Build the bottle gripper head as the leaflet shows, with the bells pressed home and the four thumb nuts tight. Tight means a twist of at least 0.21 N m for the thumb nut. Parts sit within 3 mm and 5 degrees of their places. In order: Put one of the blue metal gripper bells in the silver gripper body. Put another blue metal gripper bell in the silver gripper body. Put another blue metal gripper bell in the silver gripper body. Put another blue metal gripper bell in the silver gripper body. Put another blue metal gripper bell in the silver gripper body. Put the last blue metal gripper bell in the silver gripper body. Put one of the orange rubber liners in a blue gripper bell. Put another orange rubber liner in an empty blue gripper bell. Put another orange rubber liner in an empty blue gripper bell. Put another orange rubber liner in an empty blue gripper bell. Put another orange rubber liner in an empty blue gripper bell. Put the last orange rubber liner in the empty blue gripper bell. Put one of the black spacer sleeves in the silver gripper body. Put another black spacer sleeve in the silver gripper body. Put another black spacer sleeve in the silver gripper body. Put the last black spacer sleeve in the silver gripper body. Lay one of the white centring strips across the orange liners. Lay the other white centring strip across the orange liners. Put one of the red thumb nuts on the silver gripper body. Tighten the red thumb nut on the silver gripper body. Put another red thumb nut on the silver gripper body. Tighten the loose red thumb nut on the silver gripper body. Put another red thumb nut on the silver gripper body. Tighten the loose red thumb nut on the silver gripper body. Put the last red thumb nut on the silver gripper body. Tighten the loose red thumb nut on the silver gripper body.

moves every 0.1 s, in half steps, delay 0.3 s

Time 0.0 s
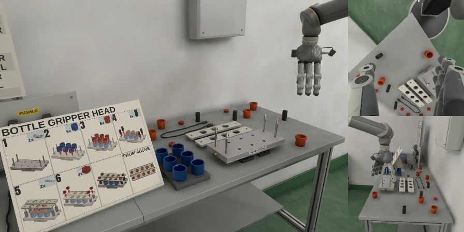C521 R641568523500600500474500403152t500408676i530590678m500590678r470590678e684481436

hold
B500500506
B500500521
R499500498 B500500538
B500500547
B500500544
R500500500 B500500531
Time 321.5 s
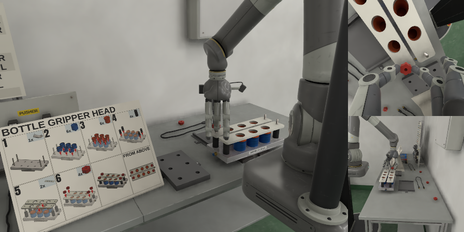C521 R538589475500600500488500401025t500474676i530595676m500523677r470595676e583464408

R499504502
hold
hold
R502502501
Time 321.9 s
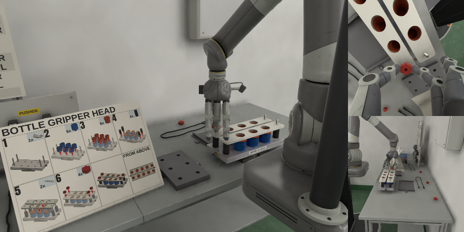C521 R538590475500600500488500401025t500474675i530595676m500523677r470595676e584464409

hold
R500502500
hold
hold
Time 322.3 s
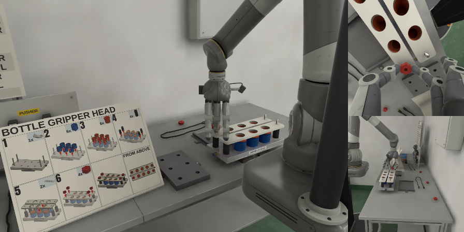C521 R538590475500600500488500401025t500474675i530595676m500523678r470595676e584464409

hold
R500502500
R500506500
hold
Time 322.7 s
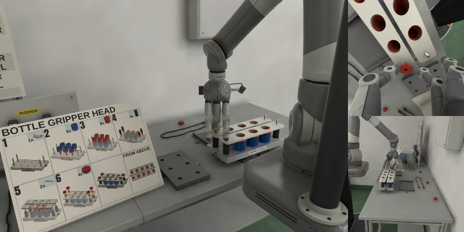C521 R537591475500600500488500401025t500474675i530595676m500523677r470595676e584464409

hold
hold
R500502500
R502504501
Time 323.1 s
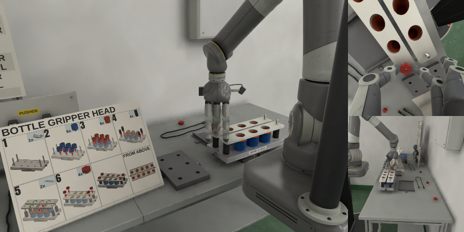C521 R537591475500600500488500401025t500474675i530595676m500523677r470595676e584464410

R500504500
hold
hold
R502502501
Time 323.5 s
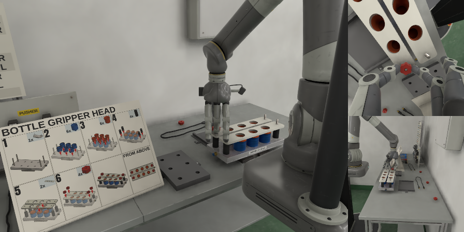C521 R538592475500600500488500401025t500474675i530595676m500523678r470595676e584464411

R500504500
R500504500
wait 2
R500502500500514500500
R500502500500530500500
R500502500500548500500
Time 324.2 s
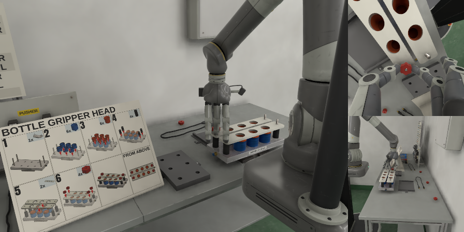C521 R537592475500600500488500401025t500474675i530595676m500523678r470595676e584464411

R501502498500562500500
R501502498500568500500
R500502500500570500500
R500502500500570500500
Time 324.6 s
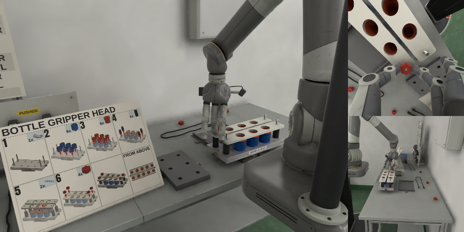C521 R537592475500600500461500408025t500474675i530595676m500523678r470595676e584464411

R500502500500568500500
R500502500500568500500
R498502499500568500500
R500502497500568500500
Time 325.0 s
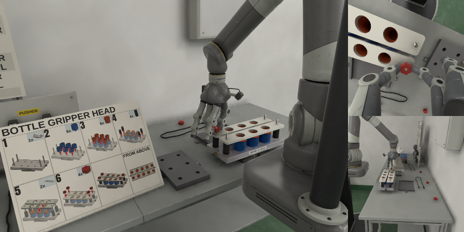C521 R537592475500600500420500440025t500474675i530595676m500523678r470595676e584464411

R500502497500570500500
R498502499500570500500
R498502499498568499500
R498502499500566500500
